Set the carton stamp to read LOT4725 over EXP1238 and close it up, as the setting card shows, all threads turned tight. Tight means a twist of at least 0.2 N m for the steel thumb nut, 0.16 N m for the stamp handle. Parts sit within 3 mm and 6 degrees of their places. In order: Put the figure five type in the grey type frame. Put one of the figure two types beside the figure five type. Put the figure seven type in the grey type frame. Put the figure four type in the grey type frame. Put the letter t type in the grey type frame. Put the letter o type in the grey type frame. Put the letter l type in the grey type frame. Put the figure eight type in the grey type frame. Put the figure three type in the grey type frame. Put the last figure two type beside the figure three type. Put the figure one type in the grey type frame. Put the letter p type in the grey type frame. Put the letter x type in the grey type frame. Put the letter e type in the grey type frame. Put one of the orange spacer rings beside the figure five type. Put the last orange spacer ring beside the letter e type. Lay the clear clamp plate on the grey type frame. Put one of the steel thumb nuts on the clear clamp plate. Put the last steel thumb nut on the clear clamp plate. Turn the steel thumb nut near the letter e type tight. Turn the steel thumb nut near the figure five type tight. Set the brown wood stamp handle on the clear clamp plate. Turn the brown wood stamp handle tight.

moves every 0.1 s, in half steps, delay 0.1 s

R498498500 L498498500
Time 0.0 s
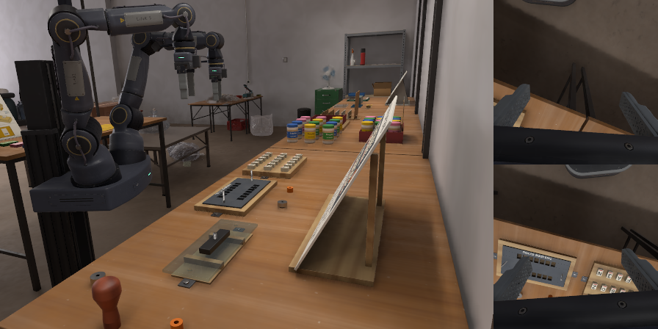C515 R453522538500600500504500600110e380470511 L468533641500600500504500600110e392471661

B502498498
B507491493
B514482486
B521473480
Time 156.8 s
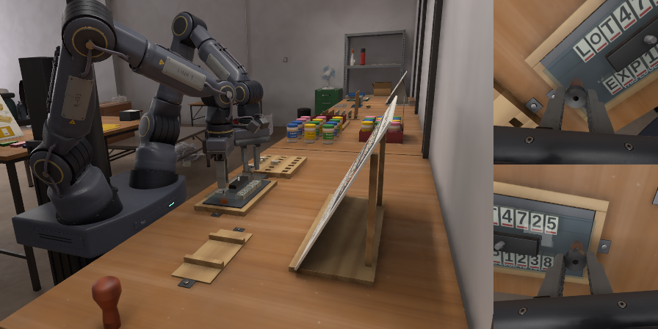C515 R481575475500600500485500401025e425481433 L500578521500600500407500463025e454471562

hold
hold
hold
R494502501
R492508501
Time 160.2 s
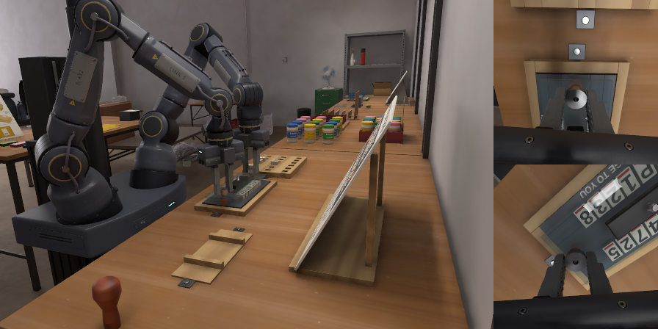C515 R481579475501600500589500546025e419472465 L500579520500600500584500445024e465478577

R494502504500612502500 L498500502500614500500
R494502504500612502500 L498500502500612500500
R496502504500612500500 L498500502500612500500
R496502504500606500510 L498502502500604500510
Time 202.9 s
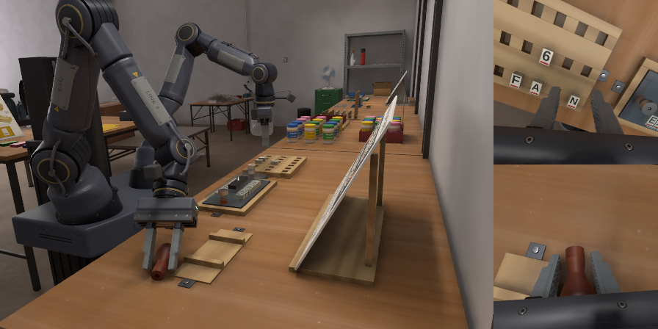C515 R456587396493574434400500510036e421476442 L513565552500600500491500400038e451476590

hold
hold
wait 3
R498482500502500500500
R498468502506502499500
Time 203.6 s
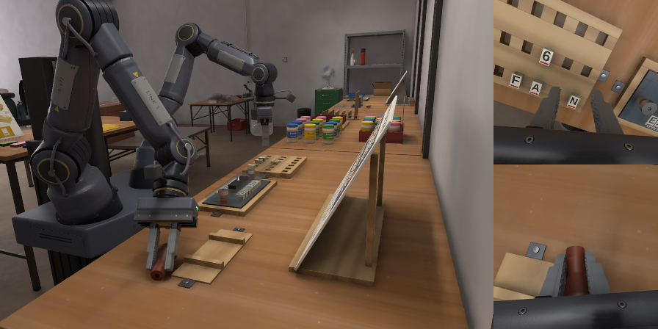C515 R456587396493574434400500510022e421476442 L513565552500600500491500400038e451476590

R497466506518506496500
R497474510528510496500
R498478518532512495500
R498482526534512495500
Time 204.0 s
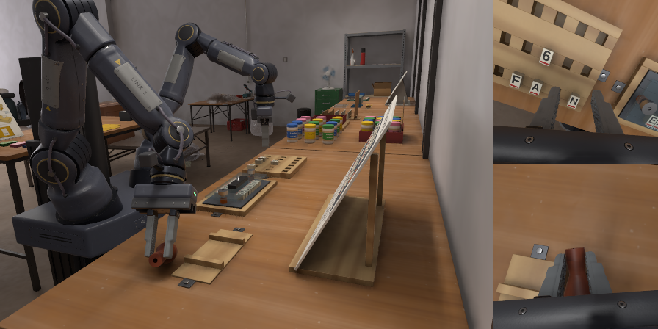C515 R456581397492582443401500514024e411472439 L513565552500600500491500400038e451476590

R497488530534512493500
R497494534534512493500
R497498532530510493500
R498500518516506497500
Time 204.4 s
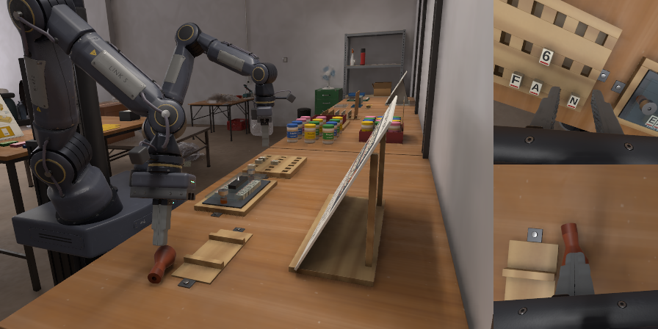C515 R456578404492594467403500523000e403471436 L513565552500600500491500400038e451476590

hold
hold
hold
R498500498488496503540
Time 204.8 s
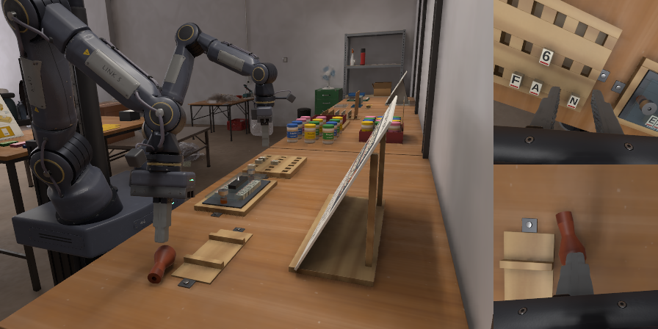C515 R456578406493596474403500526000e401471435 L513565552500600500491500400038e451476590

R498500498476492506540
R500498498470492507540
R500498496470492505540
R500498496470490505540
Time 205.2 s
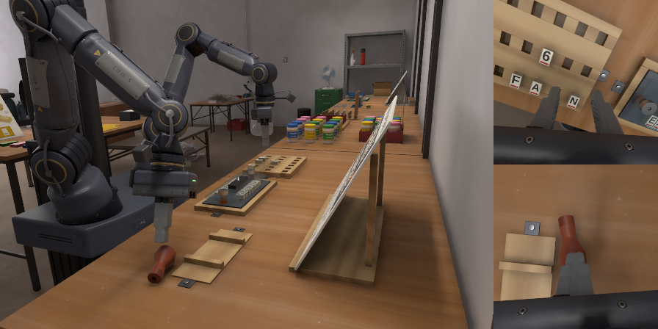C515 R456578405491591460402500522003e404471437 L513565552500600500491500400038e451476590

R500498496470490505528
R500496496468492505500
R500496498472492504500
R500498500482494502500
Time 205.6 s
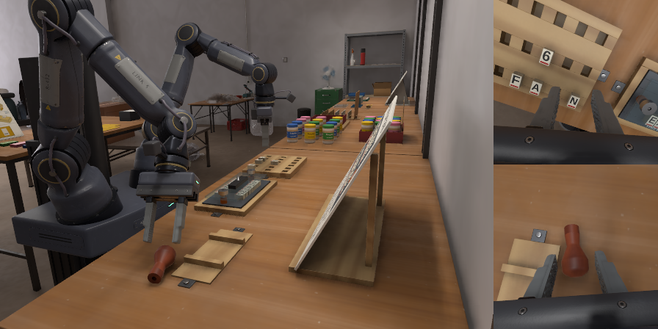C515 R456578405491579440401500515045e411471442 L513565552500600500491500400038e451476590

R498500500494498501500
hold
hold
R498510500
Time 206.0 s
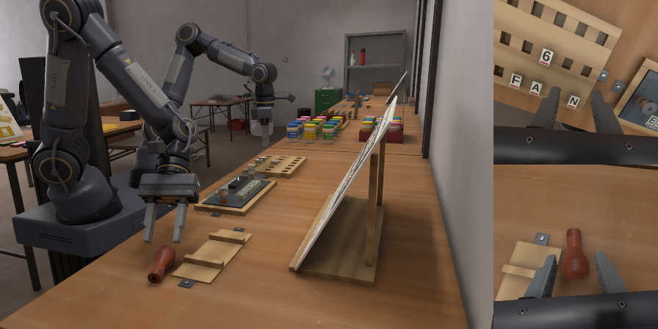C515 R456578404492574434401500512045e413472444 L513565552500600500491500400038e451476590

R498522500
R500528500
R500528500
R498528500
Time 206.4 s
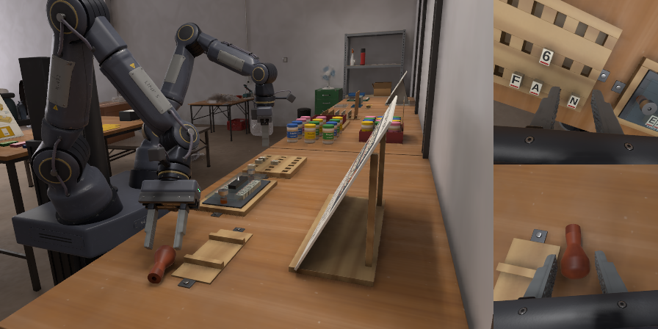C515 R456582404492574434401500512045e417473445 L513565552500600500491500400038e451476590

R496524500
R498516500
R498504500
hold
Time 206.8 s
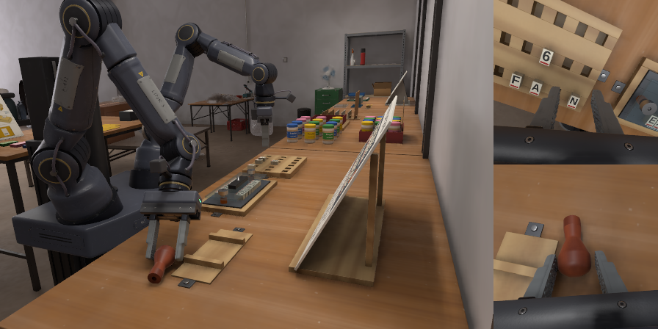C515 R456587405492574434401500512045e422475445 L513565552500600500491500400038e451476590

R498498500500500500460
R498500500500500500460
R498500500500500500460
R498498500500500500460
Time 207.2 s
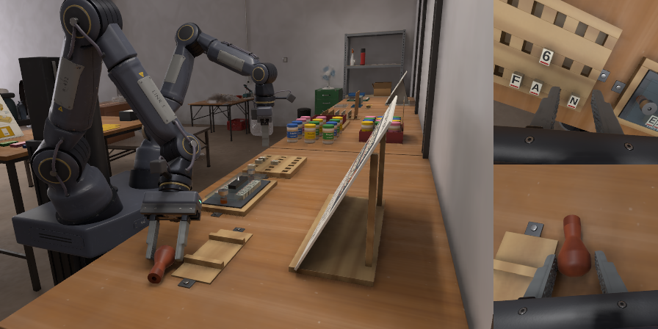C515 R456587405492574434401500512043e422475445 L513565552500600500491500400038e451476590

R498498500500500500490
R498498500500500500490
R498500500500500500490
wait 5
R498486500506502499500
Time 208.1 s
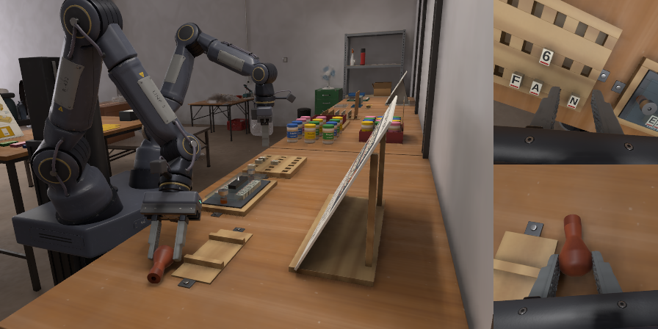C515 R456587405492574434401500512038e422475445 L513565552500600500491500400038e451476590

R498472502512504497500
R498472504522508496500
R499476506530510495500
R499478506534512493500
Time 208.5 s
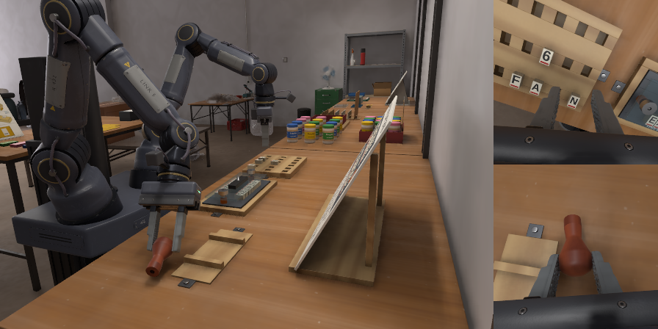C515 R456582405490582444401500517038e415473442 L513565552500600500491500400038e451476590

R499478508534512493500
R499478510533512491500
R499478514535512491500
R497478516533512491500
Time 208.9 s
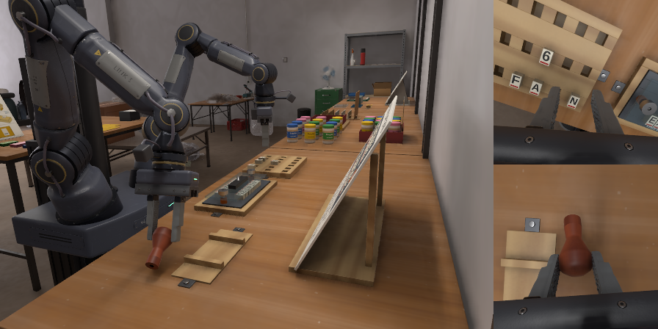C515 R456578407492594467403500526038e404471436 L513565552500600500491500400038e451476590

R500478518533512489500
R500480522533510489500
R498482526533510489500
R498486528533512487500
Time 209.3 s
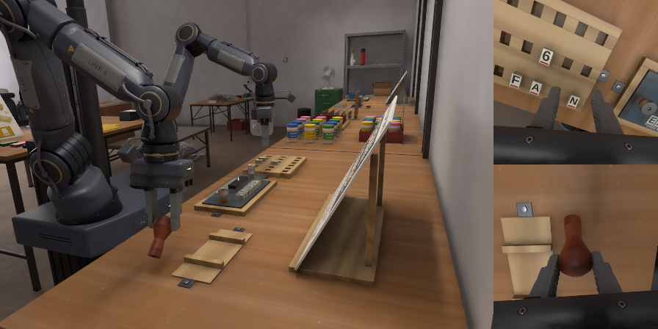C515 R457573412498600493406500534038e396471434 L513565552500600500491500400038e451476590

R499488530533512487500
R499492532533512487500
R499494534531512485500
R499496532531512485500
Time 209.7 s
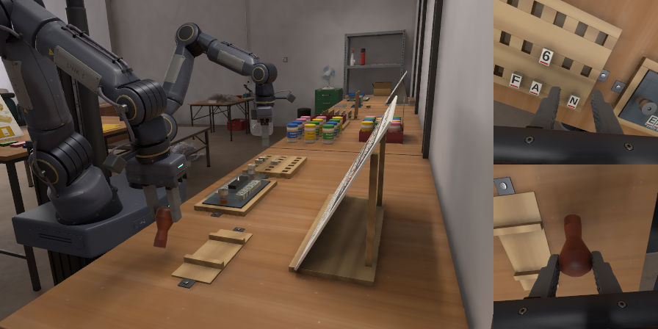C515 R457571419508598517409500542038e391471432 L513565552500600500491500400038e451476590

R499496532531512483500
R501496532531510483500
R501496532531510483500
R501498530531512481500
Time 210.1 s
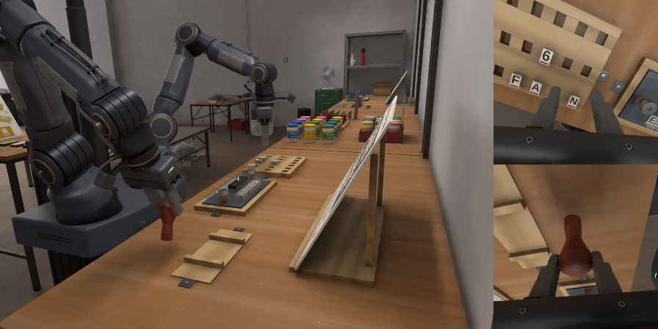C515 R457571426522590538413500550038e388471431 L513565552500600500491500400038e451476590

R500502528527512482500
R500512522521508486500
R499518514515506491500
R499512506
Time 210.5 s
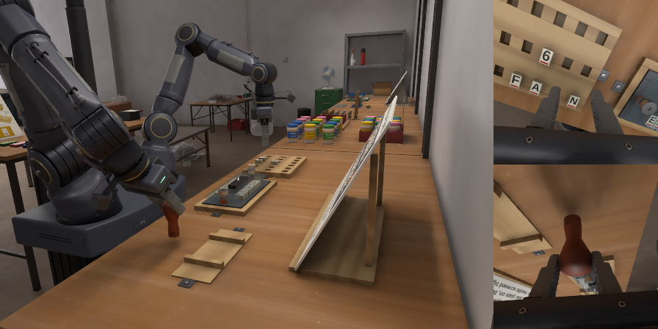C515 R457572431535578551417500556038e387472430 L513565552500600500491500400038e451476590

hold
hold
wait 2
R498504500
R498510500
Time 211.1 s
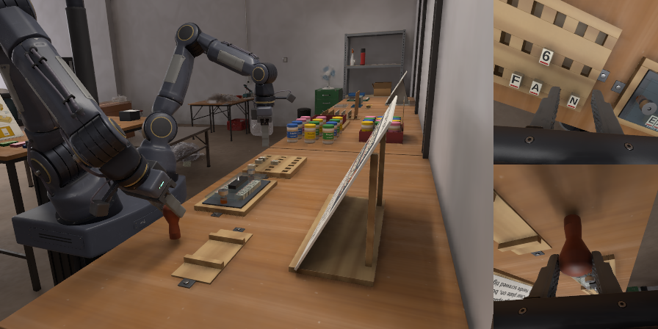C515 R457574431537577552418500557038e388472429 L513565552500600500491500400038e451476590

R498512500
R498512500500500500522
hold
hold
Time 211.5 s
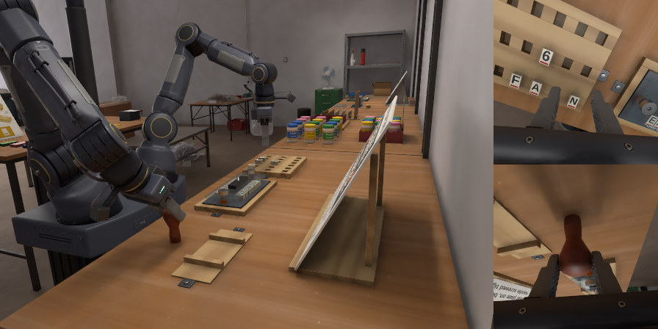C515 R457576431537577552418500557038e390473427 L513565552500600500491500400038e451476590

hold
hold
hold
hold
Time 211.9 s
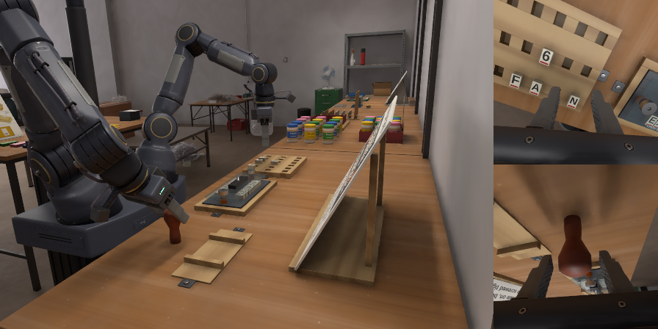C515 R457576431537577552418500557060e390473427 L513565552500600500491500400038e451476590

R498494500489500509500
R498488500475500518500
R498484500470498521500
R498484500470500521500
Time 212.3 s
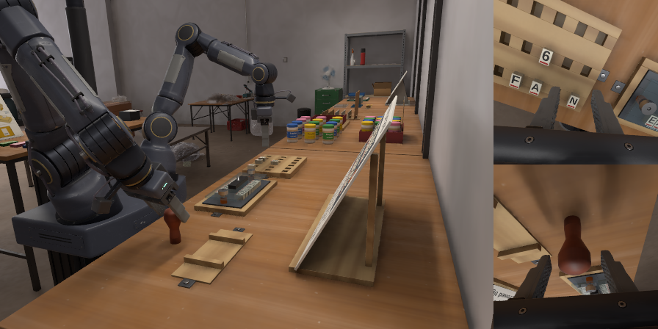C515 R457575431531584545418499557060e388472430 L513565552500600500491500400038e451476590

R498484498470500521500
R498484498470500521500
R496484498469500519500
R496482498470500521500
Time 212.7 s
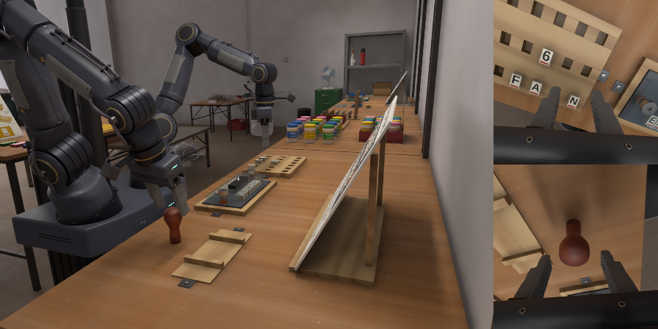C515 R457572431517595525418500557060e386470434 L513565552500600500491500400038e451476590

R496482498470500521500
R498484498471500518500
R498488498483500511500
R498496498494500504500
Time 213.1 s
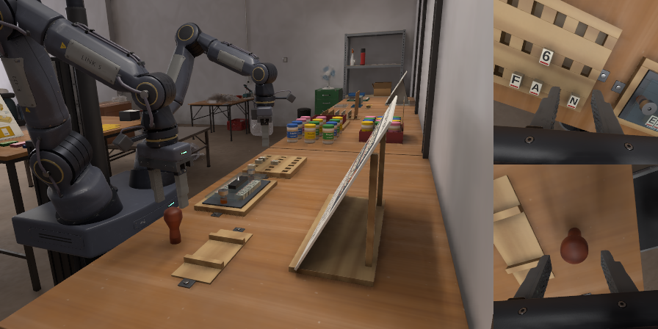C515 R457568430502600503418500557060e388470436 L513565552500600500491500400038e451476590

hold
hold
R498514500
R498528500
